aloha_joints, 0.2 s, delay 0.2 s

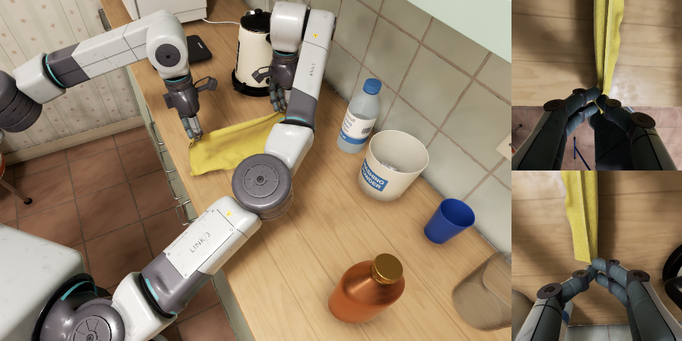R joints 133 35 -95 39 -86 107 139, 763 -376 118, 3 -2 -100, 71 71 0, 0, tips 0 -8 146, 12 2 146, -12 5 147. L joints 131 -13 -81 44 -77 100 -75, 589 -203 119, 2 -12 -99, -71 -70 7, 0, tips 0 8 147, 12 -4 148, -12 -5 147. Torso joints 90. Camera 88 -501 700, 59 16 -79, 31 -95 3
[2.281, -0.226, -1.412, 0.767, -1.342, 1.745, -1.301, 0.00, 0.000, 0.008, 0.147, 0.012, -0.004, 0.148, -0.012, -0.005, 0.147, 2.325, 0.612, -1.661, 0.683, -1.501, 1.875, 2.421, 0.00, 0.000, -0.008, 0.146, 0.012, 0.002, 0.146, -0.012, 0.005, 0.147, 0.090]

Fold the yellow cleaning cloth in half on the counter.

[2.308, -0.224, -1.382, 0.766, -1.325, 1.748, -1.289, 0.00, 0.000, -0.005, 0.141, 0.012, 0.006, 0.144, -0.012, 0.002, 0.144, 2.360, 0.610, -1.659, 0.666, -1.505, 1.913, 2.406, 0.00, 0.000, 0.003, 0.141, 0.012, -0.004, 0.144, -0.012, -0.004, 0.143, 0.090]
